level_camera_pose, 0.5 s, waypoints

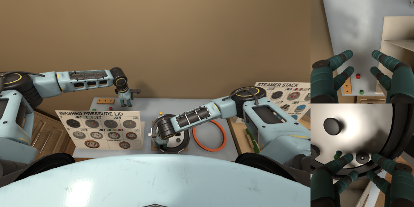R 28 641 118, -8 100 -1, 8 0 -100, 32, tips 19 -24 131, 19 24 131, -19 16 129, -19 -16 129. L -170 574 339, 0 100 0, -3 0 -100, 34, tips 18 25 131, 19 -25 131, -19 -25 131, -19 25 131. Base. Head 0 60. Camera 730, 0 87 49, 100 0 0
R507660280492600499508500400032t500500500i500500500m500500500r500500500 L457644335500600500497500400034t500500500i500500500m500500500r500500500 B500500500 E500500

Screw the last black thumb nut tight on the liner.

R510660276498600492597500477022t500505501i500494500m500502502r500498502 Lt500501500
